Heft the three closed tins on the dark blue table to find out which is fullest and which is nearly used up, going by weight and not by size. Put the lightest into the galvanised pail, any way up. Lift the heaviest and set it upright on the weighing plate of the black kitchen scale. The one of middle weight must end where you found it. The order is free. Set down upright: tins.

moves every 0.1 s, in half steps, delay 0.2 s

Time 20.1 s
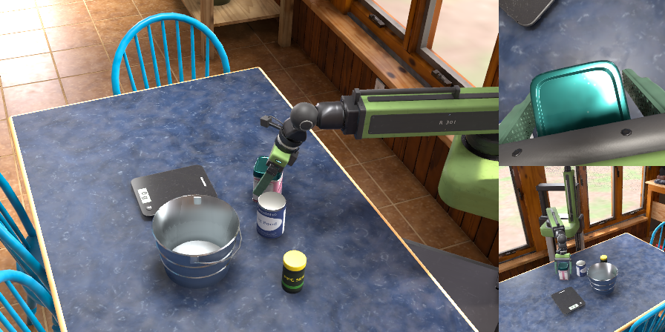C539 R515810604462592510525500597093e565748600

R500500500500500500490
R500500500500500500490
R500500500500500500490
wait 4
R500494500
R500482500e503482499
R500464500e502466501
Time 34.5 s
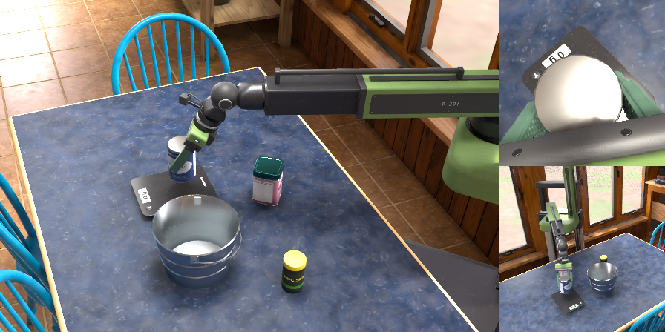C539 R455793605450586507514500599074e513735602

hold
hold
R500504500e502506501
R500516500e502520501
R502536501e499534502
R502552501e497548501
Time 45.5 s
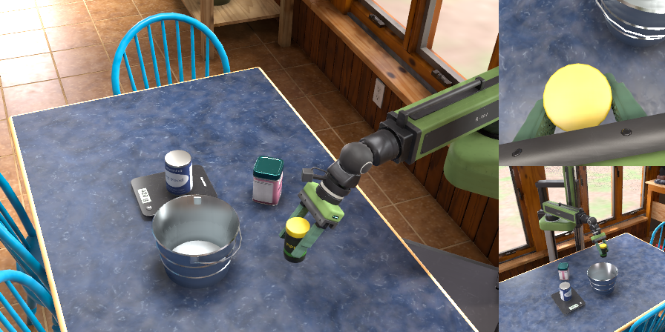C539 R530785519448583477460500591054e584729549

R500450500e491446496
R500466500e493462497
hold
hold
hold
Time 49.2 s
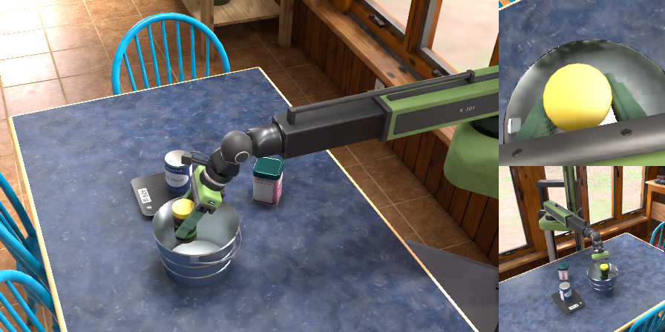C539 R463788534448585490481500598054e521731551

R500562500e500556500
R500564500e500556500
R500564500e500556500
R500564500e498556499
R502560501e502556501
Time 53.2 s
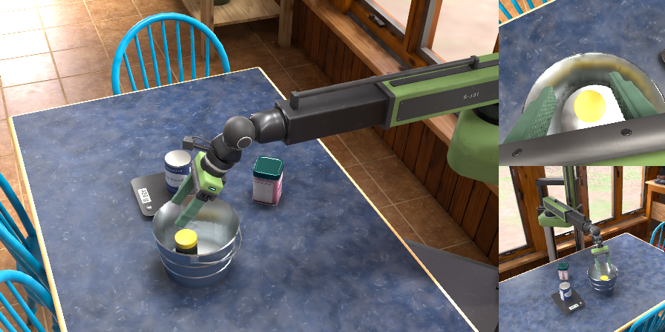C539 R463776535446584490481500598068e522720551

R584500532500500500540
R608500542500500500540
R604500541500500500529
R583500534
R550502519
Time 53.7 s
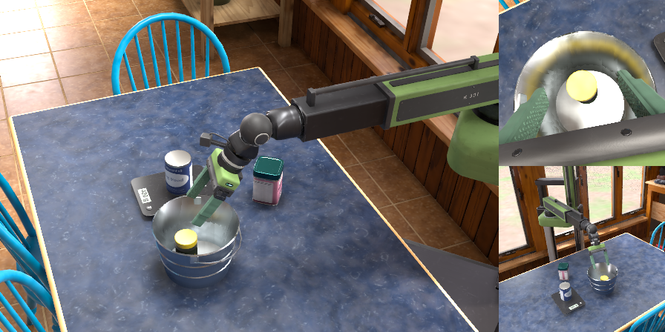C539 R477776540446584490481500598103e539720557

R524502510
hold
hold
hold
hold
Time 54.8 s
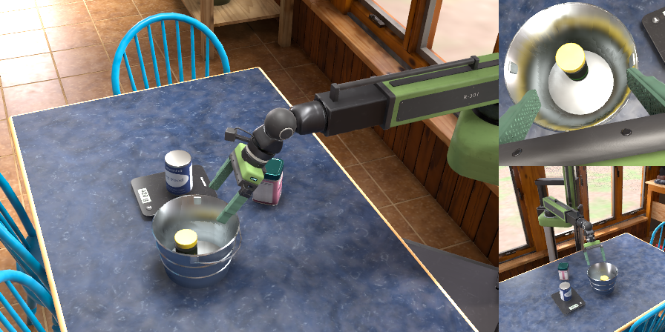C539 R486776544446584490481500598110e545720560

done
